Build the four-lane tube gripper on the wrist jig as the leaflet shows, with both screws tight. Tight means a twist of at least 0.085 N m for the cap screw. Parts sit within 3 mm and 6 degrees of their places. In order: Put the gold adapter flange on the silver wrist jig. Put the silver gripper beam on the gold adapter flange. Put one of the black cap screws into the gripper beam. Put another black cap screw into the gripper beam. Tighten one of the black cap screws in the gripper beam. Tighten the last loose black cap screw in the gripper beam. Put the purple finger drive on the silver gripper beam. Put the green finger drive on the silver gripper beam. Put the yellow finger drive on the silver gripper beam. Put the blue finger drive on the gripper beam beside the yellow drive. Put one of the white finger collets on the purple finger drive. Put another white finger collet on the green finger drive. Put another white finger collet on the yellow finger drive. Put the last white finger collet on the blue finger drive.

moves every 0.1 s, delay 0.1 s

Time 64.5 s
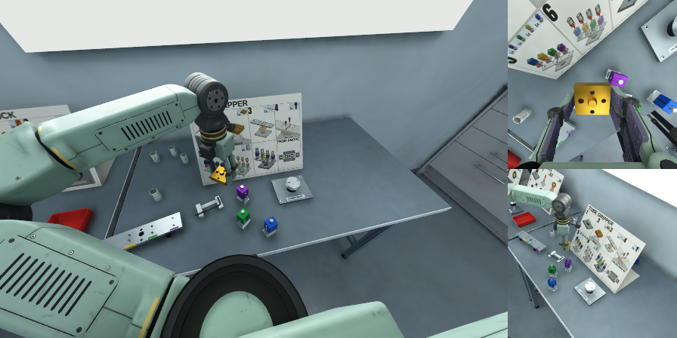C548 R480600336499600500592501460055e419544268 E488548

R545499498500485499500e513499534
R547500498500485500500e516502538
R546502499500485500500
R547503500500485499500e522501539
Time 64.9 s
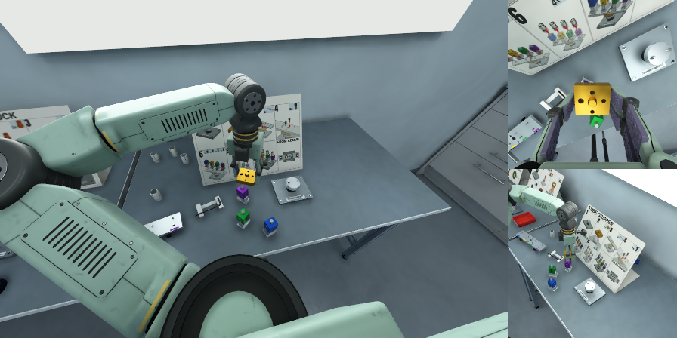C548 R502600335499600500599501484055e426544287 E488548

R547503501500485499500e524504541
R546504501500485499500e528502538
R544505502501485500500e530506537
R543506503501485500500e531506535
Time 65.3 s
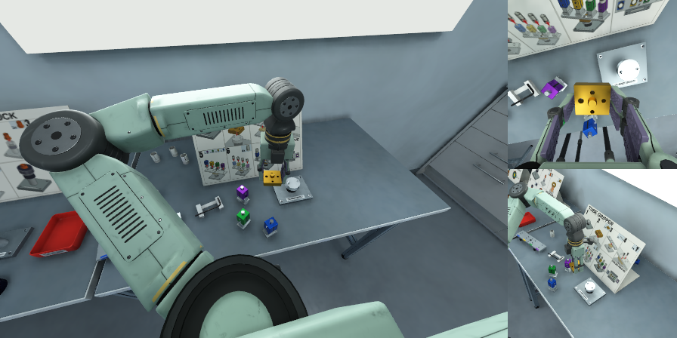C548 R519602336499600499600501504055e434545300 E488548

R540508504500487499500
R534513504500491499500
R527517504501494500500
R519515503
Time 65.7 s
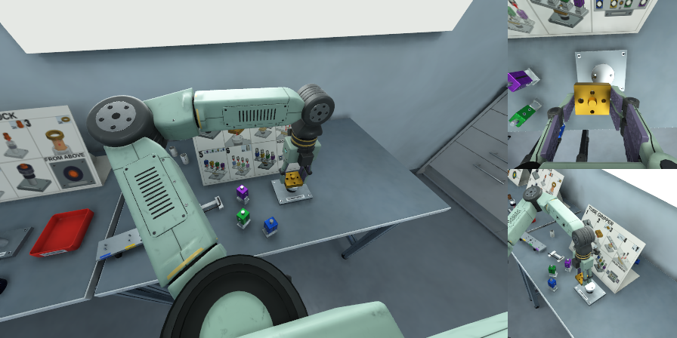C548 R535607338499600499598501520055e447546313 E488548

R512511503500498499500
R505506501
hold
R500500500
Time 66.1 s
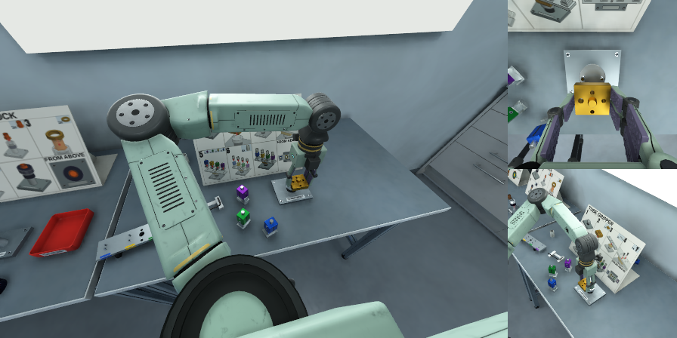C548 R540611339500600500597500523055e452547317 E488548

hold
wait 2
R499499502
R498500505
R498501508
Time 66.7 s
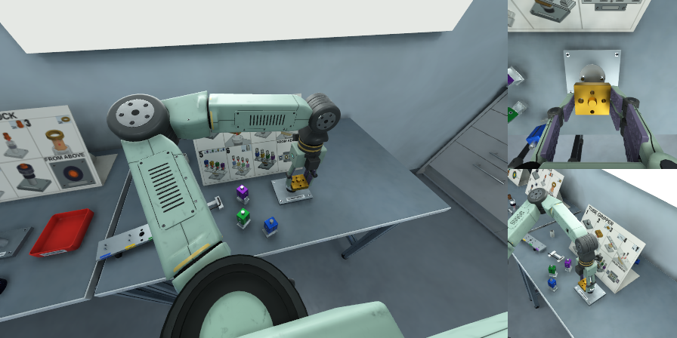C548 R540611339500600500597500523055e452547317 E488548

R497502510
R498503510
R498504509501499500500
R499505507
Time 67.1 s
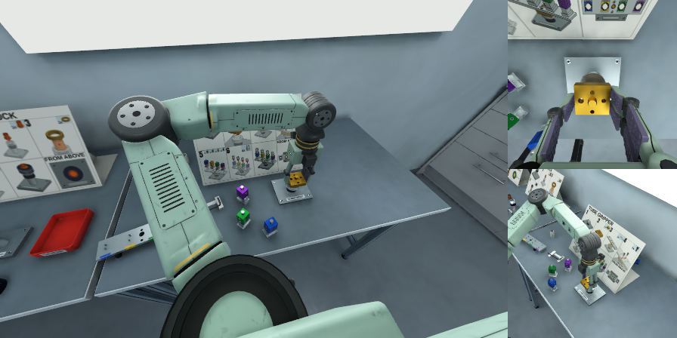C548 R539612343500600500597500523055e452548318 E488548

R499505505
R499504504
R499503502
hold
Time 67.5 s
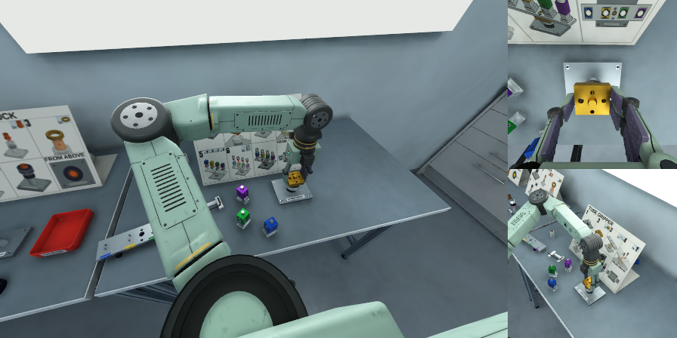C548 R538614345500600500597500523055e452549318 E488548

R500500500
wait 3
R501500500
R501501500
R500502500
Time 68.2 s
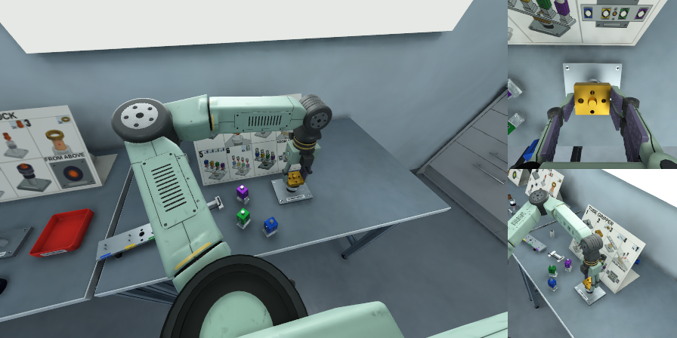C548 R538615345500600500597500523055e452549318 E488548

R500503500
R500503500
R500503500
R500503500
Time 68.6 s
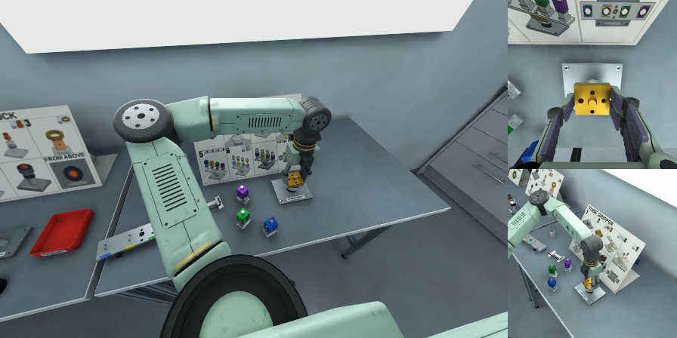C548 R538616345500600500597500523055e452550319 E488548

R500503500
R500503500
R500503500
R500502500
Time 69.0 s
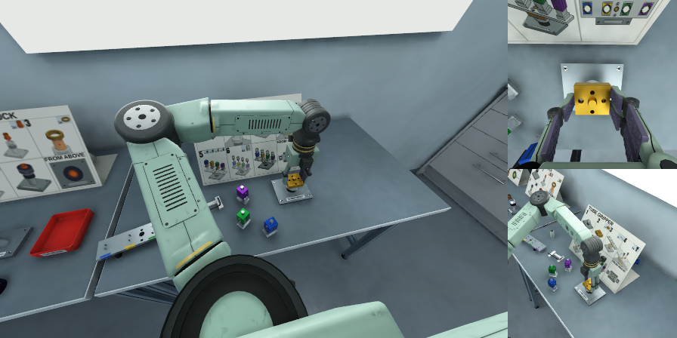C548 R538618345500600500597500523055e452550319 E488548

R500502500
R500502500
R500503500
R500504500
R500505500
R500500500
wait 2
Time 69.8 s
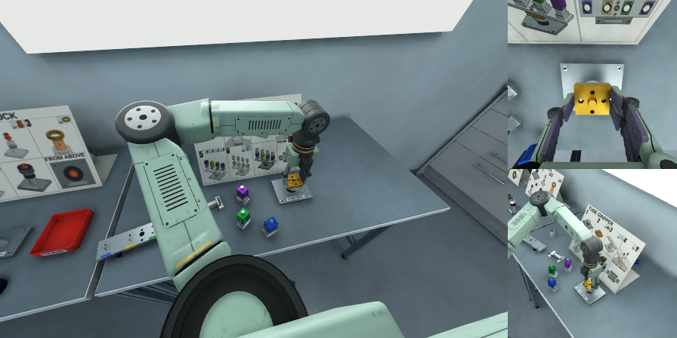C548 R538618346500600500597500523055e452550319 E488548

hold
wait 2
R500500500500500500524
hold
hold
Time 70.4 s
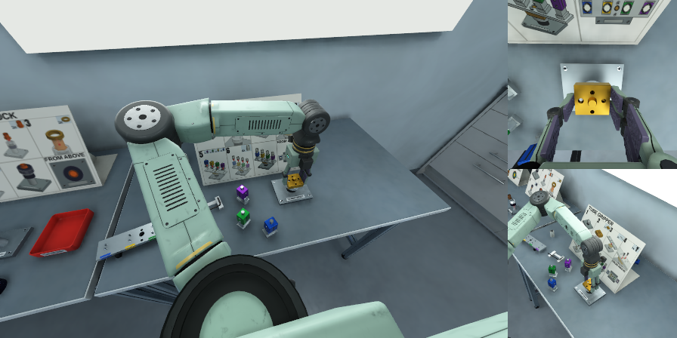C548 R538618346500600500597500523063e452550319 E488548

hold
hold
hold
R500498500
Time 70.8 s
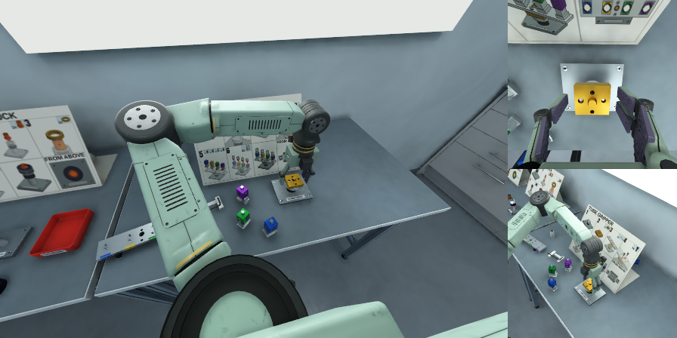C548 R538618346500600500597500523079e452550319 E488548

R500490500
R500480500499501500500
R500476499
R501477499
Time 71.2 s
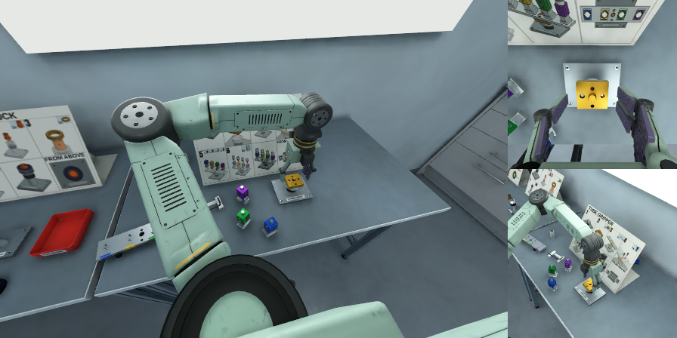C548 R538612346500600500597500523079e452548318 E488548

R501485500
hold
hold
hold
hold
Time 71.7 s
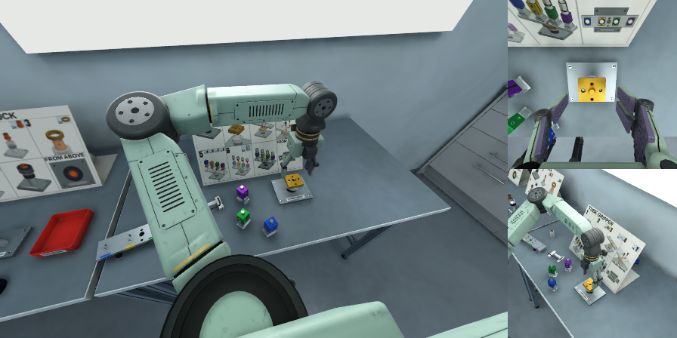C548 R538607345500600499597500522079e453546317 E488548

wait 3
R493495498500504500500
R484488495500508500500
R473482492500512500500
R466482490500514500500
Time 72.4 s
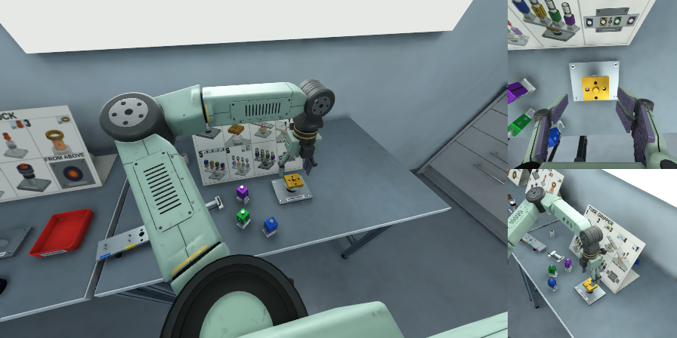C548 R535605344500600500599500517079e450545315 E488548

R462488489500515501500
R461495488500515501500
R460499486500515500500e468516473
R459501485499515500500
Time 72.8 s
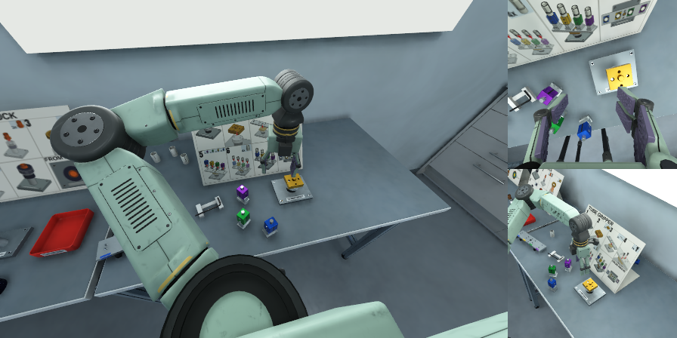C548 R518599339500600500600500493079e433549301 E488548

R458501485499515501500
R458501485500515501500
R459501484500514501500e475502457
R459502484499514500500
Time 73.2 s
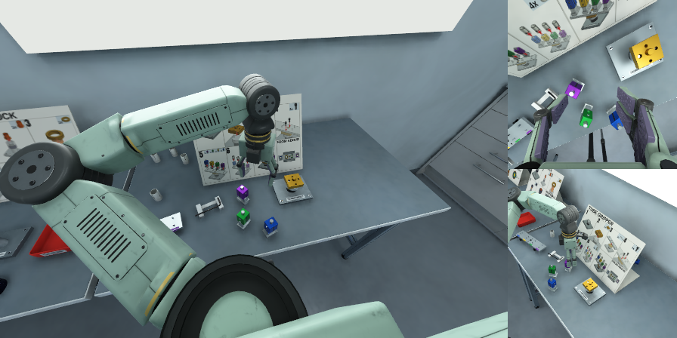C548 R502600333500600501596500473079e424554290 E488548

R458501484499514500500e480500452
R458501485499514500500e483498451
R458501484500514501500e487495449
R458502483500514501500e490499449
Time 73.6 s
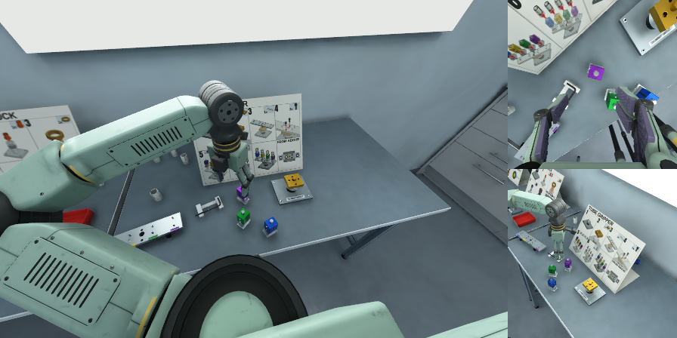C548 R485600326500600500589500454079e415555270 E488548

R459502484499514501500e493505453
R459502485499513500500e497501454
R457502485500511500500e499500453
R456503484500510501500e503495452
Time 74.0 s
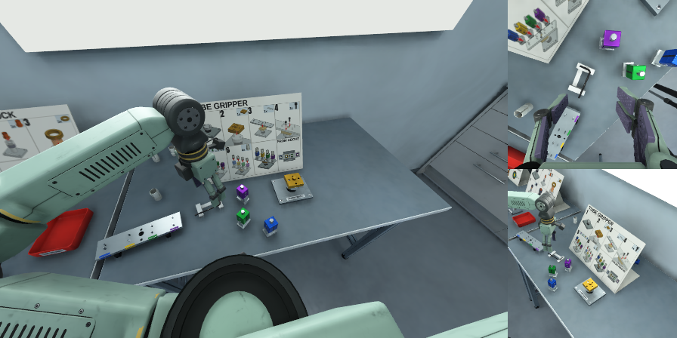C548 R467600318500600500577500437079e412555248 E488548

R456505483500511501500e504502457
R455504483500511501500e506501458
R456505484500511500500e508500462
R457507484499511500500
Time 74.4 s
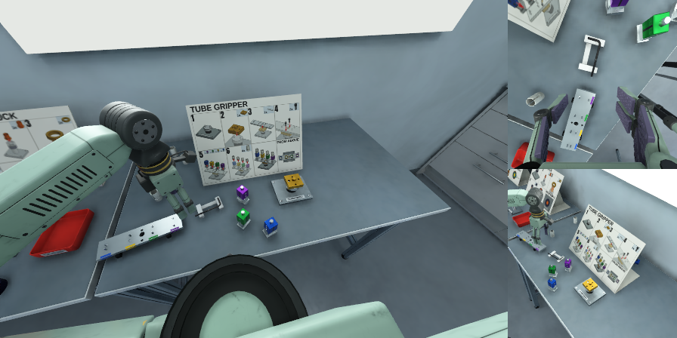C548 R448603311500600501566501425079e414557228 E488548

R458508485500510501500
R461510485500510501500e507506475
R464511486500511501500e509496478
R467512487500511501500
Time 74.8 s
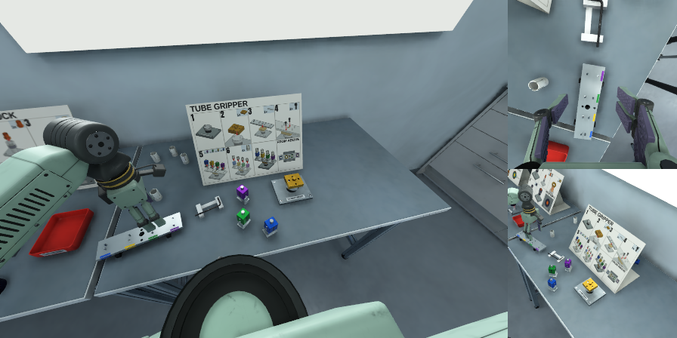C548 R431606304500600500554500416079e417559216 E488548

R474516490500507501500
R481520493500504500500
R488519496500503500500
R492514497
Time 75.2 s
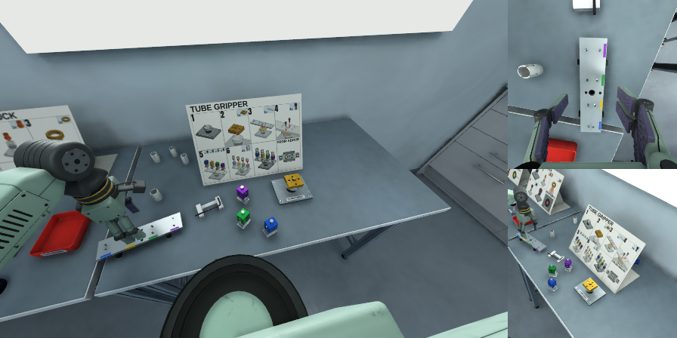C548 R419613299500600500544500410079e419563210 E488548

R496507499
R499502500
hold
hold
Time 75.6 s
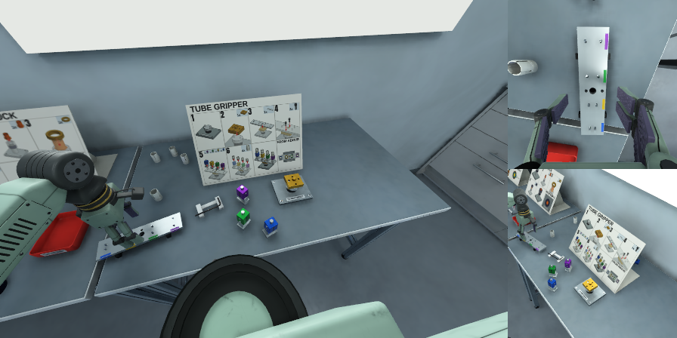C548 R417617299500600500543501409079e419565209 E488548

R500503500
R500507500
R500512500
R500515500
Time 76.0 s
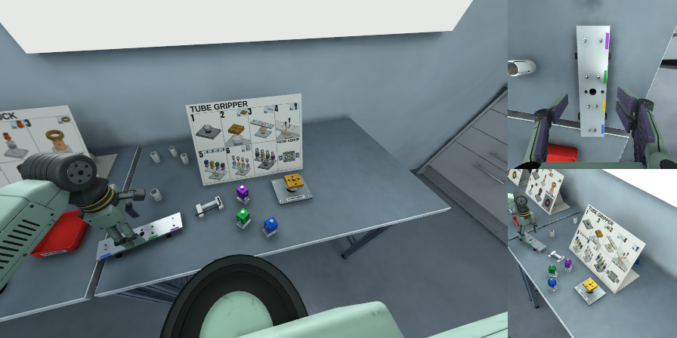C548 R417619299500600500543500410079e419566209 E488548

R500516500
R499515500
R500513500
R500511500
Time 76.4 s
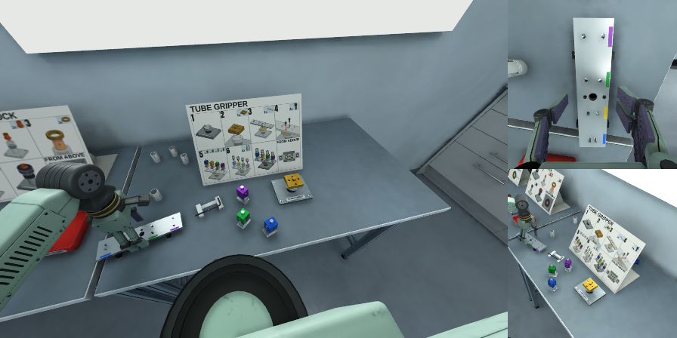C548 R416625299500600500543500410079e419569208 E488548

R500508500
R500506500
hold
hold
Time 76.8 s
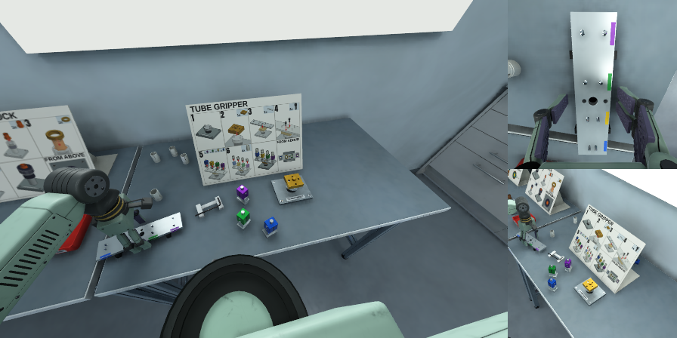C548 R417629299500600500543501409079e419571208 E488548

hold
R500500499499501500464
hold
R500500500500500500500
hold
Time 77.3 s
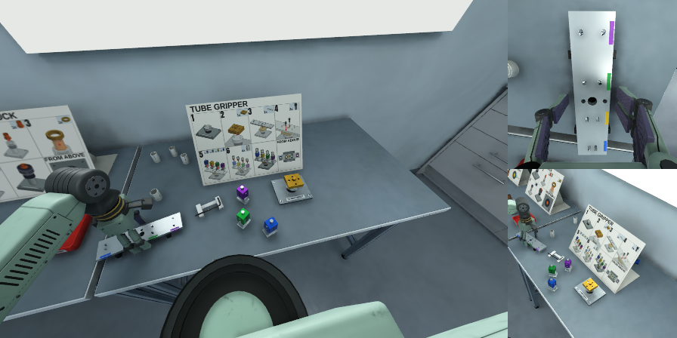C548 R417629298500600500542500409074e418571209 E488548

hold
hold
hold
hold
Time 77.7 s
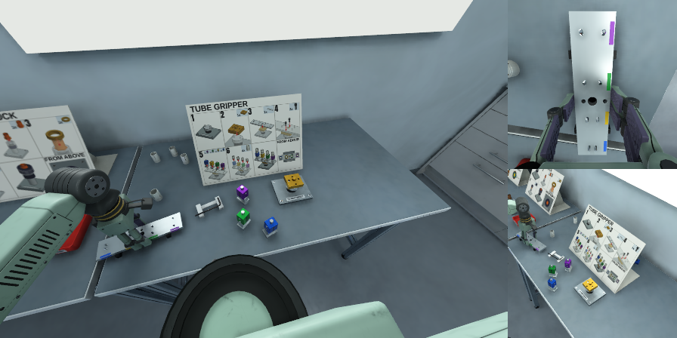C548 R417629299500600500542500409056e419571208 E488548

hold
hold
R500490500
R501479500
R501469500
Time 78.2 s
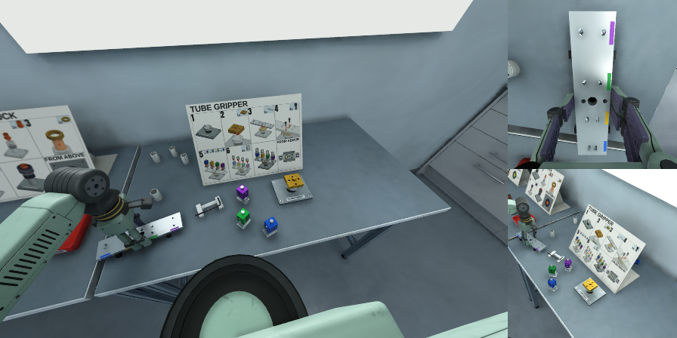C548 R417626298500600500542500409056e419569208 E488548

R503463501500501500500
R509464503500502500500
R516470505500502500500
R525473509500502500500
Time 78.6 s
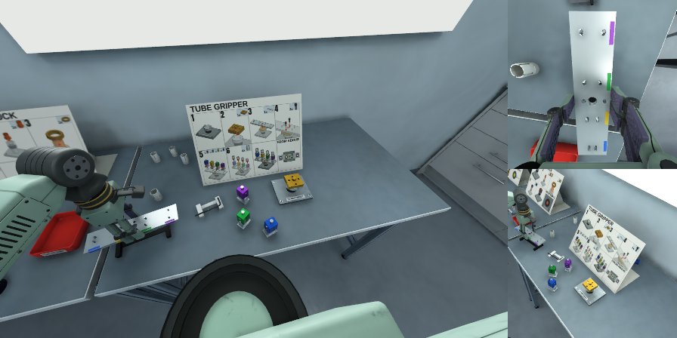C548 R418613299500600500541500409056e419563209 E488548

R533476512500503500500
R539480514500503500500
R541485515500503500500
R539491514
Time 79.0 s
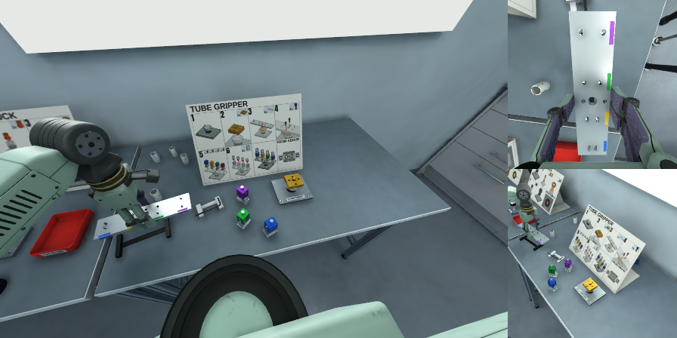C548 R432603304499600500537500407056e418556216 E488548

R538496514500502499500
R537499514500502499500
R537499514
R537499514500502500500
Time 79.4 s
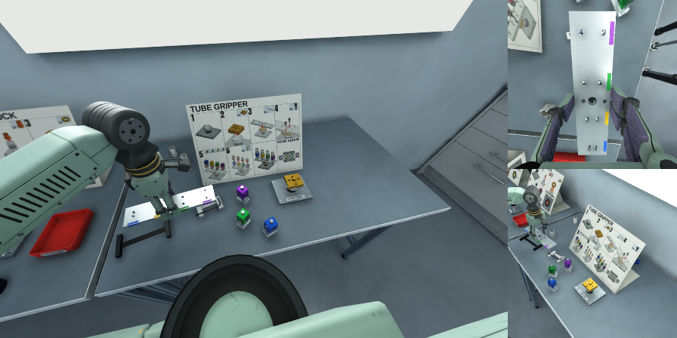C548 R448601310499600500535500406056e416551227 E488548

R537499515
R537499515
R538499515501502499500
R539499515e500500542
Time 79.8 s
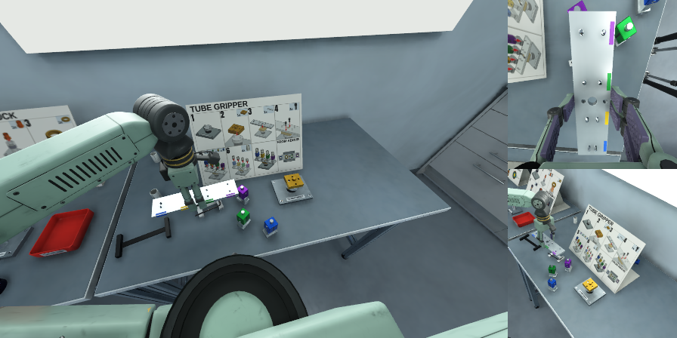C548 R464601317499600500533500406056e415546241 E488548

R539499515500502500500e501503545
R539499515
R538499515500501500500e508500545
R539498515501502499500e508508548
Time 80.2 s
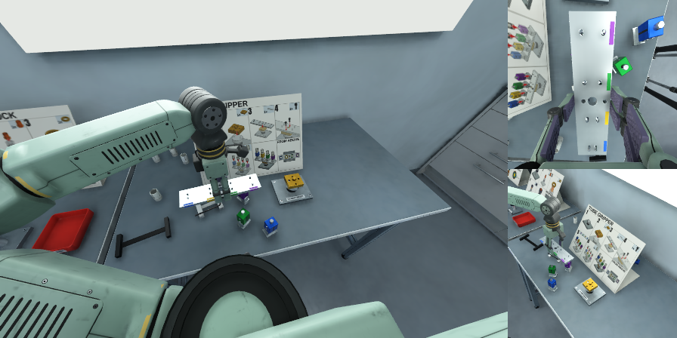C548 R480601323499600500531500405056e417544260 E488548

R539499515
R539500515500502500500
R539499515500502500500e520501544
R539499515e520511545
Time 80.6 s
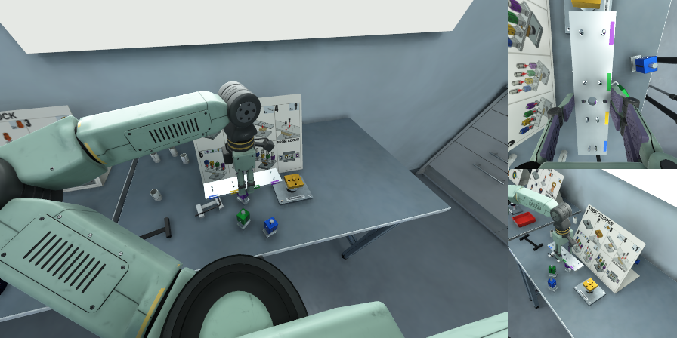C548 R499602331499600500528500404056e424544284 E488548

R539499514500501499500
R540499514501502500500
R540499514501502500500
R541501515
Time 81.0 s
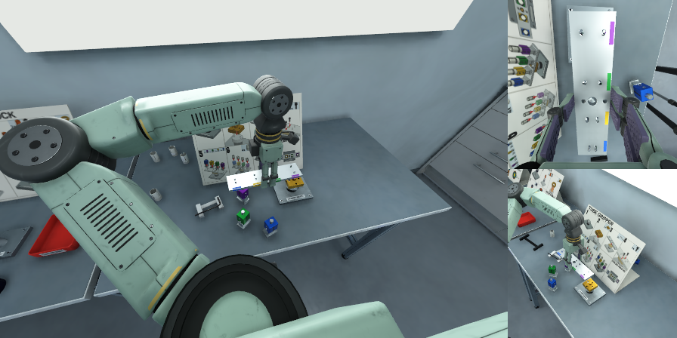C548 R513601336499600500526500404056e432544297 E488548

R541503515500501499500
R538506513501502499500e529506531
R533508510e525519530
R524514507
